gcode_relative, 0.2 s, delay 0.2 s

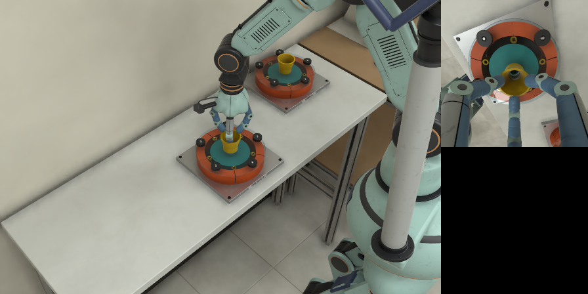R 401 138 957, 0 0 -100, 54 -84 0, 33, tips 0 -25 145, 22 13 145, -20 12 145. Base. Camera -186 945 1932, 42 -55 -72, -79 -61 1

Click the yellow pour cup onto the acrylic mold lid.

G91 G1 X0.1 Y0.1 Z-1.7 A0.0 B0.0 C0.0 S36.7
M100 (thumb) 0.0 -8.0 3.2
M100 (index) 9.4 5.7 3.9
M100 (middle) -11.4 7.0 4.9
